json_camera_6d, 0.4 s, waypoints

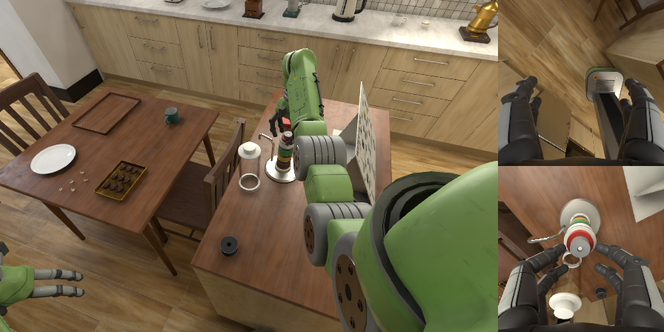R 127 -106 864, -5 68 73, 69 55 -47, 43, tips 19 -30 147, 18 29 146, -18 29 147, -18 -29 146. L -452 295 532, 0 64 77, 88 -36 30, 126, tips 18 74 147, 18 -74 147, -18 -74 147, -18 74 147. Base. Head -28 50. Camera 799, 0 -64 -77
{"right": {"position": [0.127, -0.106, 0.864], "rotation": [0.724, -0.480, 0.495, 0.688, 0.554, -0.469], "gripper": 0.043, "thumb": [0.019, -0.030, 0.147], "index": [0.018, 0.029, 0.146], "middle": [-0.018, 0.029, 0.147], "ring": [-0.018, -0.029, 0.146]}, "left": {"position": [-0.452, 0.295, 0.532], "rotation": [-0.470, -0.677, 0.567, 0.883, -0.359, 0.303], "gripper": 0.126, "thumb": [0.018, 0.074, 0.147], "index": [0.018, -0.074, 0.147], "middle": [-0.018, -0.074, 0.147], "ring": [-0.018, 0.074, 0.147]}, "base": [0.000, 0.000, 0.000], "head": [-0.489, 0.871]}

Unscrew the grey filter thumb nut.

{"right": {"position": [0.123, -0.117, 0.874], "rotation": [0.992, 0.122, -0.013, -0.102, 0.760, -0.642], "gripper": 0.043, "thumb": [0.019, -0.030, 0.147], "index": [0.018, 0.030, 0.147], "middle": [-0.018, 0.029, 0.147], "ring": [-0.018, -0.029, 0.146]}, "left": {"position": [-0.452, 0.295, 0.532], "rotation": [-0.470, -0.677, 0.567, 0.883, -0.359, 0.302], "gripper": 0.126, "thumb": [0.018, 0.074, 0.147], "index": [0.018, -0.074, 0.147], "middle": [-0.018, -0.074, 0.147], "ring": [-0.018, 0.074, 0.147]}, "base": [0.000, 0.000, 0.000], "head": [-0.487, 0.871]}
